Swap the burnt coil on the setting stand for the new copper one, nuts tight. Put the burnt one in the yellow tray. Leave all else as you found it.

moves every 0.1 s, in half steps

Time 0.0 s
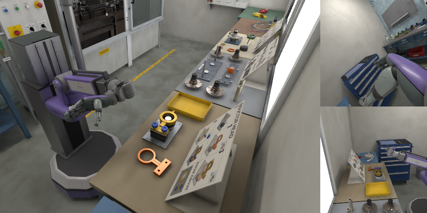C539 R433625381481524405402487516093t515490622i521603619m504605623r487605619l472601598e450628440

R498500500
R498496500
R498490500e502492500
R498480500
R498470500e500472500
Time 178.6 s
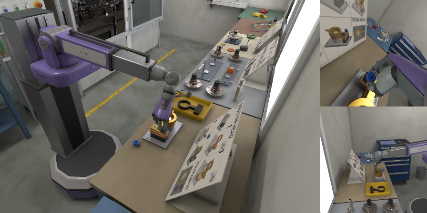C539 R511662411501600500450501413020t515529621i524566623m506564623r493529564l483531557e495610447

R500496498500626502500
R500496498500626500500
R498496498500620498500
R498496498500584498500
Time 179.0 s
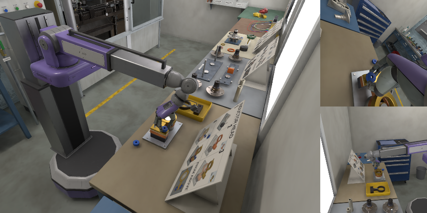C539 R511662411502600498403502477020t515530621i524566623m506564623r493529564l483531557e513610434

R498496498500538500500
hold
hold
R496496497500498500500t503514496i499492499m500493498
R496496497500496500500t501505499i500497500m500497499r500500499
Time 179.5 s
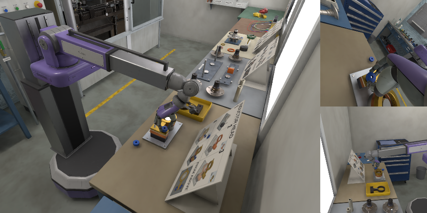C539 R511662411502600498401502485021t514529622i524566623m506564623r493529564l483531557e515610431

R498496498500494500500t500500499i500501500m500501500r500500499l499500500
R498498498500490500500t500500499r499500500l499500500
R498498498500482500500t500500499i500501500m500501500r499500500l501500500
R498496500502466502500t501500500i500501500m500501500r501500500l501500500
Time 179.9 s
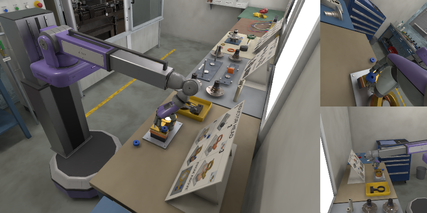C539 R511662410502600498402502479024t514527621i524568623m506566623r492529564l482531556e514610432

R498496500502432502500t500498501i500503500m500503500r501500500
R498498500502398502500t500494501i500506500m500508500r500500503l500500503
R496498499500380502500t500495500m501508499r499499505l500500504
R498496502498376502500m500504500r499501509l500500507
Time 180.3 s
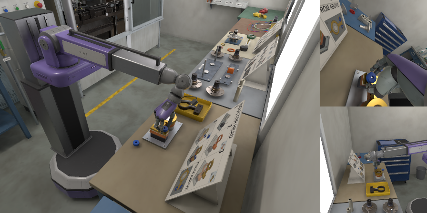C539 R511662410500600501432501427035t514523622i524573623m506573623r492529567l483531559e504610443

R498496502498376500500i500501500l500501509
R496498501498374500500i500499500m500499500r499501505l500501506
R496498499498374498500i500499500r499501503
R496498501500376498500r500501503l500501502
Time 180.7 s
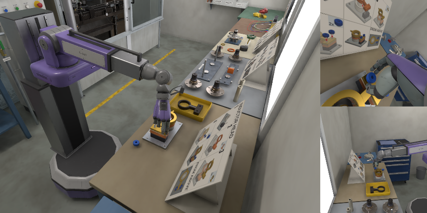C539 R511662410499600501510501401036t514522621i524573623m506574623r491530575l482532566e483610448

R496498501500378498500l500501502
R496498499500380498500r500501502l500501502
R496496497501384496500l500500503
R496496497501384496500
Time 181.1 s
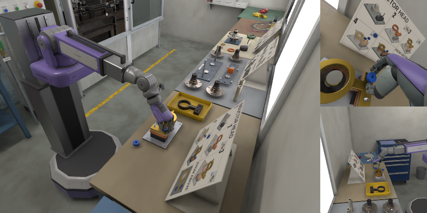C539 R511662411498600500579502439036t514522621i524573623m506574623r491531578l482533569e467609439

R498498498503382496500
R498498498503380496500
R500498498504376499500
R500496500504374499500
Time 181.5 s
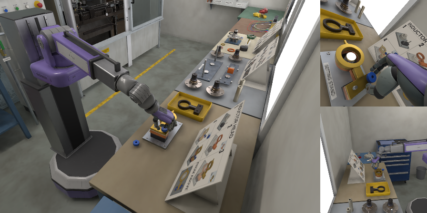C539 R511662410499600498599502516036t514522621i524573623m506574623r491531579l482532570e466609420

R500496500504372499500
R498496500504374499500
R498498498504376501500
R500498498504376503500
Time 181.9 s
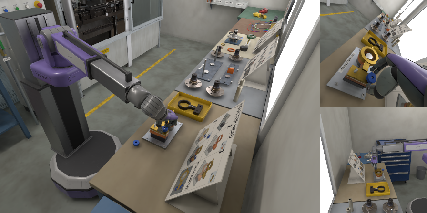C539 R511662410500600498553501585036t514522621i524573623m506574623r491531579l482532570e481610403

R500496500500374502500
R498496502496376499500
R498496502498408498500
R498496502500454500500
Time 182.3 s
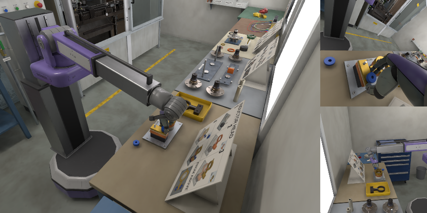C539 R511662410503600498477503597036t514522621i524573623m506574623r491531579l482532570e500609401

hold
hold
hold
R500498500500502500500t501501500i500497500m500498500
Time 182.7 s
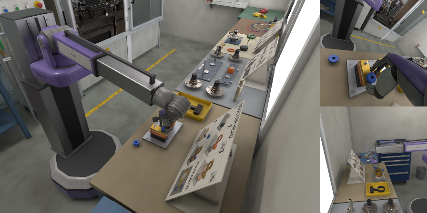C539 R511662410503600498472503596036t514522621i524573623m506573623r491531579l482532570e501609401

R498498500500504500500t501505500i500494500m500494500
R498498500500506500500t500508500i500491500m500491500
R498498502500506500500t500511500i500494500m500490500
R498498502500506500500m500495500
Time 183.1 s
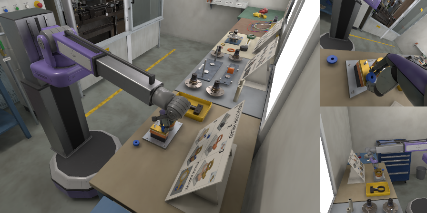C539 R511662410503600498476503597023t515528622i524567623m506566624r491531579l482532570e501609401

R498498500500508500500t501508497i499493498m500496498r500499498l500500499
R498498500502524500500t502519492i498487497m499491495r500499496l501499497
R498500500502544502500t504527487i497483495m499486493l501499496
R498498500502578502500r500499496l502499496
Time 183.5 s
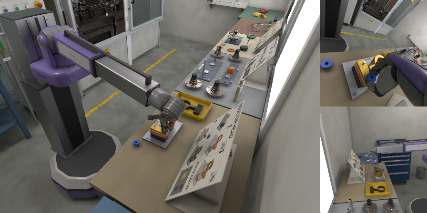C539 R511662410501600498497502600020t514529621i524565623m506564622r491531575l483531566e497610400

R498498500502604500500t505528488i497482495m500486494r500499496l501499496
R498498500502618498500m500486495r500499496l501499496
R498498500502624498500r500499496l501500496
R498498502502624498500r500499496l501500496
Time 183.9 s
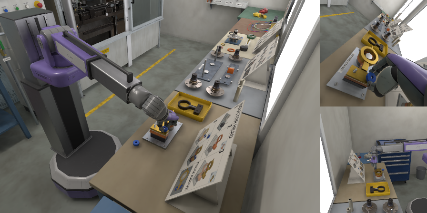C539 R511662410499600500569501572020t514529621i524565623m507564622r492529571l484531561e479610403

R496498501500624498500r500499496
R496498501498624498500r500499496l500500498
R498498502496624497500t506528488r500499496l500500498
R498498502496622497500
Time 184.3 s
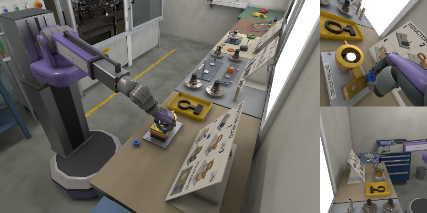C539 R511662410499600501600501507020t513529621i524565623m507564623r492528567l484531558e466610420

R498498502498620500500r500500497
R498498502498616500500
R498498502496618499500
R500498502496618499500
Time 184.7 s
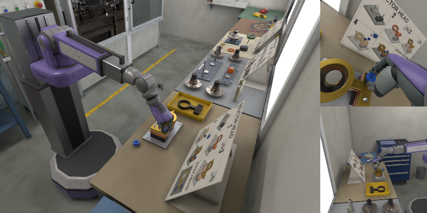C539 R511662410500600502567501426020t513529621i524565623m507564623r492528566l484531557e467609439

R500498502496622501500
R500498502498622502500
R498498500498624502500t509528488r500501498
R498498500498624502500
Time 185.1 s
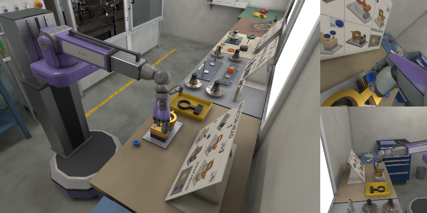C539 R511662410501600501491501400019t510530621i524564623m507565623r492528565l483531557e484609448

R498498500497624504500
R498498502499624504500t513528488m498485493r500500498
R496498501500624502500t516528488m498483493
R496498501500626500500
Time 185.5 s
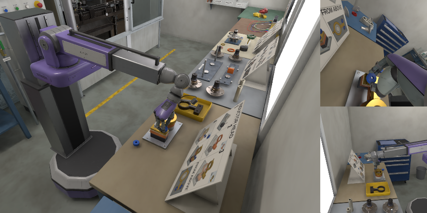C539 R511662410501600500427500432018t506531620i525562623m507566623r492529565l483531557e506610442

R496498501500622498500t520528488m498483492
R500498500500588498500t523528487i496484495
R500498498500542498500t524527487i496482495m499487494
hold
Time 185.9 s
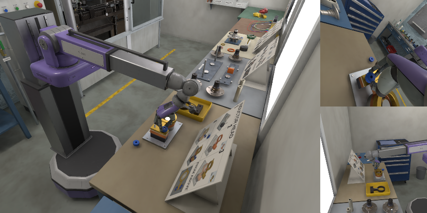C539 R511663411502600498401501484014t507533620i526564623m505561622r492528565l483531557e514610431

Rt523526488i495480494m501489495
Rt521524489i495481495m501491496
R498498498500500500500
hold
hold
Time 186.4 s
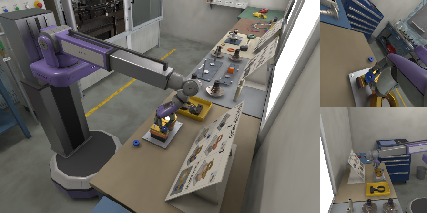C539 R511662411501600498401501485015t508532620i525564623m506560621r492528565l483531557e515610431

hold
R499498492500498498500t514517494i496487497m500494498
R502498490t504505499i499496499m500498499r500500499
R502498490500496498500t501500500i500501500m500501500r500500501l501500500
R501498492500494498500t501499500r499500500l500500499
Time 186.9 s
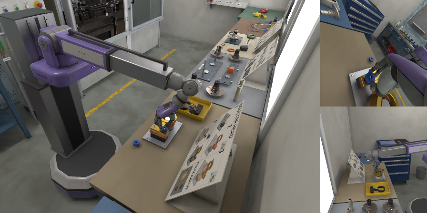C539 R511662411501600499401501483017t506531620i526565623m505562622r492528565l484531557e514610431

R501498494500492500500i500501500m500500499r500500499l499500500
R501498494500490500500t502500500i500501500r500500499l500500501
R501498496500482500500t502498500i500503500m500501499l500500501
R499498496500468500500t505493500i499506500m501506500r500500503l500500505
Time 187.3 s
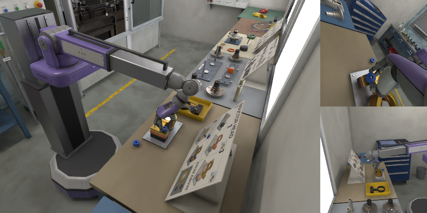C539 R511662410501600499403501477022t507529621i526567623m505565622r492528565l483530556e514610432

R498498498500436500500t508489501i499508500m501511501r499501506
R498498500500406502500t506493501i499505499m501511501l500501509
R498498502500390502500t503498501i499502499m500505501l500501506
R498496502500392502500m500499500r500501503
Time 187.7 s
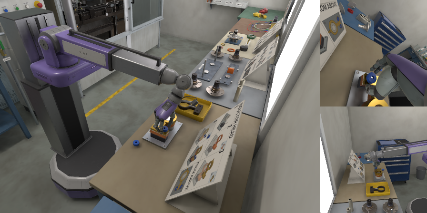C539 R511663410500600501429501429039t514520622i524574623m506576623r492530572l482531564e505610442

R496496499498428502500r500501503l500501502
R496496499498466500500t501501500r500501503l500501502
Rr500501503l500501502
Rr500501503l500501502
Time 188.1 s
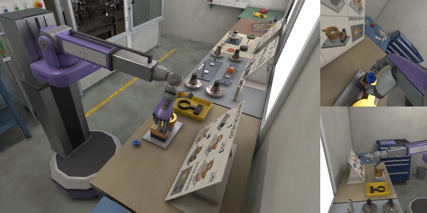C539 R511662410499600500455500411037t515521622i524574623m506574623r492531576l482532566e498610447

R498498500l500501504
Rt500503500i500498500m500497500
Rt500506500i500494500m500494500
Rt500509500i500491500m500491500
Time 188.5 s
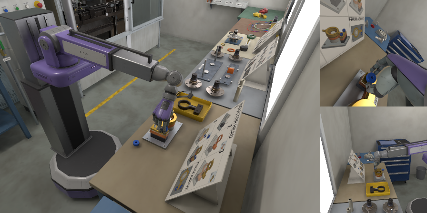C539 R511662410500600500455500411029t515525622i524570623m506570623r492532578l482533570e498610447

Rt500510500i500490500m500490500l500500501
Rt500503499i499500500m500500499
Rt502513495i499497498m500497497r500499497l501499498
Rt503524490i498491497m500491495r500499496l501499496
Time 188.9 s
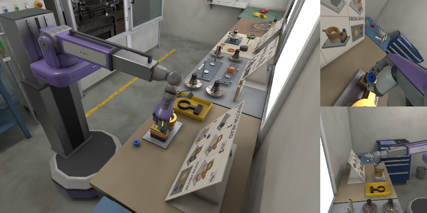C539 R511662410500600500455500411022t515529622i523566623m506566622r492531577l482532569e498610447

Rt503527488i498488496m499488495r500499496l502499496
Rt504527488i498486496m499486495r500499496l502499496
Rt504527489r500499496l501500496
R496496497500506500500r500499496l501499496
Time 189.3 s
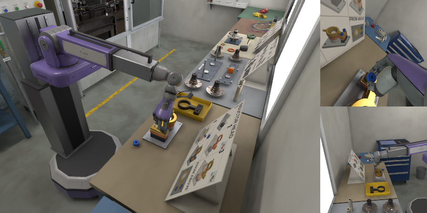C539 R511662410500600500455500411020t514529621i523566622m506565622r492530572l483531563e498610447

R496498497500516500500m500488495r500499496l501499496
R496498499500528500500t505527488r500499496l501500496
R496498499500540500500r500499496
R496498499500548500500r500499496
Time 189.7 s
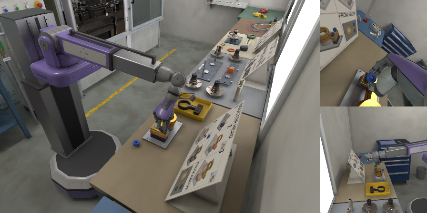C539 R512663410500600500438500421021t512529621i524565622m506566622r492529568l484531559e502610445

R494498499500552500500m499486495r500500496l500500498
R494498499500546500500
R494498501500534500500t510527488i498489497r500500497
R493498503500524500500
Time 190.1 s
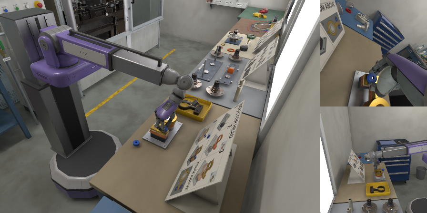C539 R512663410500600499420500440020t508530621i524563622m506567622r492528565l483531556e508610441

R496498499500496500500t514527488m499484493r500500497
hold
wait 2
Rt513528488
Rt510520493i498493498m500489496r500500499
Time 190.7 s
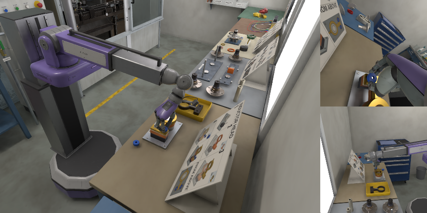C539 R512663410500600499422500437021t511529621i524563622m506567622r493528564l483531556e508610441

Rt503506499i499498500m500497499r500500499
Rt499500500i500501500m500501500r499500500
Rt499500500r499500500
R498498502t500500499i500501500m500501500r500500499
Rt501500499i500501500m500501500r500500499
R498490500t501498499i500503500m500503500
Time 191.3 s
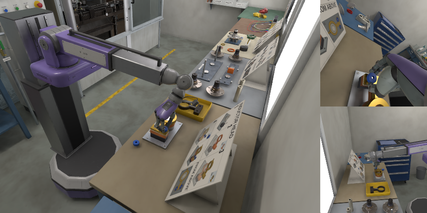C539 R512662410500600499422500437025t510527621i524565622m506569623r492528564l483531556e508610441

R496468499500498500500t502491500i500509500m500507500r500500503l500500504
R490448498500490500500t503493501i500510500r499501506l500500505
R472454495500460498500t503496501i500507500m500503500l499501510
R453472490498432498500i500502501r499502508l500501506
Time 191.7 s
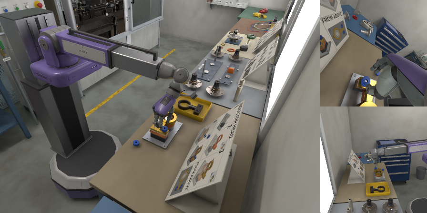C539 R509655409501600500434500425040t513520622i524575622m506575623r492529571l482531563e504604442

R441486486496414497500t502500500m500499500
R440494486496408497500r500502504l500501502
R441498488496406497500r500501503l500501502
R443500488496408499500l500501505
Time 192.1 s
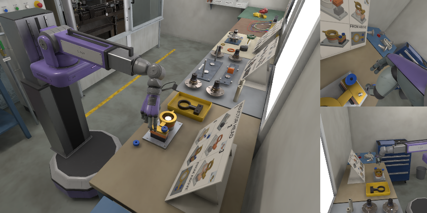C539 R498654407502600499489499401039t515520622i524575623m506575623r491531577l482532566e477603447

R445498489496412499500
R447500489498416500500l500500503
R451510490498420500500
R455524490498426500500
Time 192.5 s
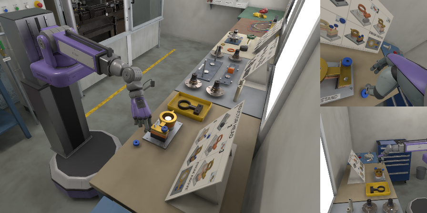C539 R488655405502600499544498410039t515520622i524575623m506574623r491531578l482532570e454604444

R459540493500432500500
R463550494500438502500
R465554494500442500500
R466552494502446500500
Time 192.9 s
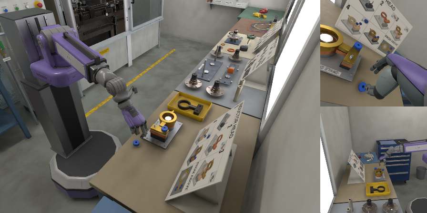C539 R481665403501600499577499436039t515520622i524575623m506574623r491531578l482532570e440611437

R472542495502456500500
R480530497502466500500
R488516500
R494506499500494500500
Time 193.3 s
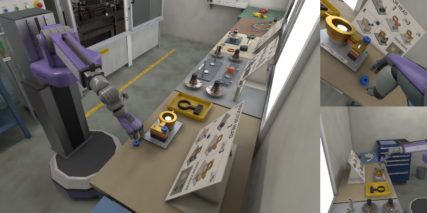C539 R478670403500600500588500452039t515520622i524575623m506574623r491531578l482532570e435616431

hold
hold
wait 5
R500500502
hold
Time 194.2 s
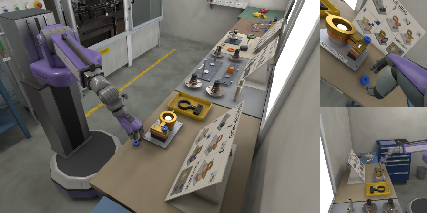C539 R478671403500600500588500452039t515520622i524575623m506574623r491531578l482532570e435616431

hold
hold
R500516500t500499500m500501500
R502530502
R501538504
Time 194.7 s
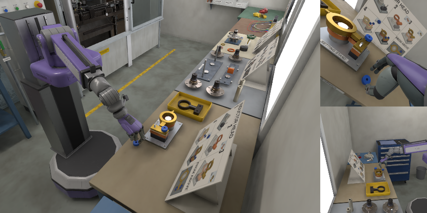C539 R478674403500600500588500452040t515520622i524575623m506575623r491531578l482532570e435619431

R500534502
R498530502
R498524500
R500514500
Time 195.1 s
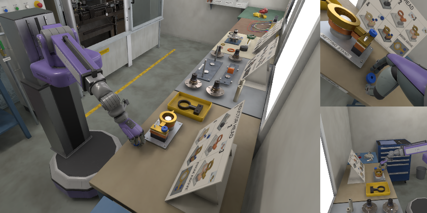C539 R478680404500600500588500452040t515520622i524575623m506575623r491531578l482532570e436624432

hold
hold
hold
Rt500503500i499493499m500497500
Rt500506500i499489499m500494500
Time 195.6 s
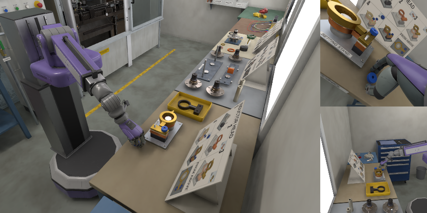C539 R478681404500600500588500452036t515521622i524571623m506574623r491531578l482532570e436624432

Rt500509500i500488499m500491500
Rt500511500i500493500m500490500
Rt500504500i500500501m500496500
R498500500t501504498i499499499m500500499r500500498
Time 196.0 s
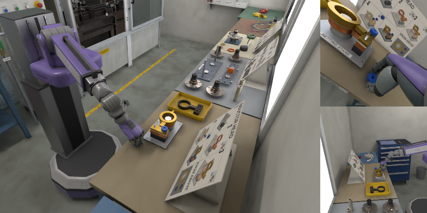C539 R478681404500600500588500452024t515526622i524565623m506567623r491531578l482532570e436624432

Rt502511496i499495498m500497498r500499496l501499497
Rl501499496
Rt501511497i499492498m500494498r500499496l502499496
Ri499492499r500499496l502500496
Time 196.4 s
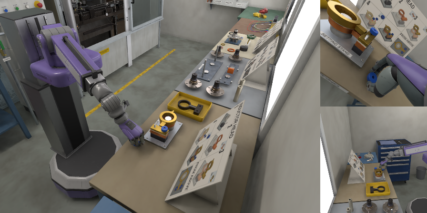C539 R478681404500600500588500452023t515528621i524565622m506567622r492530574l483531565e436624432

Rr500499496l501500496
Rr500499496l501499496
R498484500t502511497r500499496l500499496
R498460500r500499496
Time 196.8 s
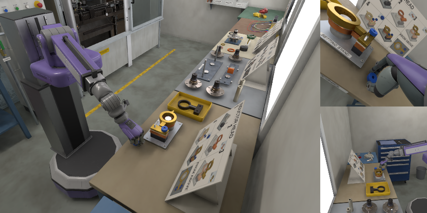C539 R478679404500600500588500452022t515528621i524564623m506566622r492529570l484530560e436624432

R498436500r500499496
R500420500r500499496l500501499
R502414502500490500500
R507412505502476500500t502513496i499492498m499494498r500500497l500501499
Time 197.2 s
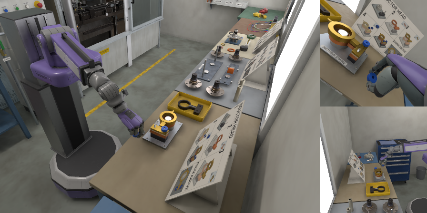C539 R479664404500600500590500456022t515527621i524564623m506566622r492528566l483531558e435612432

R515430509502452500500t502515496i498491498m499493498r500500497
R524454512500428500500t502517495m500492498
R530478515500410500500m500493498r500501498
R534488516500402500500i499490497r500501498
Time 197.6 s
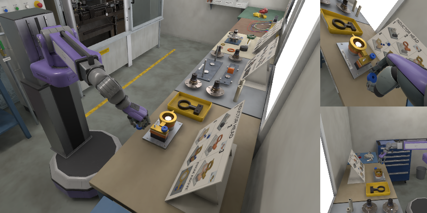C539 R483655407499600499600501504022t515528621i523564623m506566623r492528565l483531557e439604423

R534492518502400498500t502516495
R534496518502402498500
R533498520502402498500
R533500520502400500500
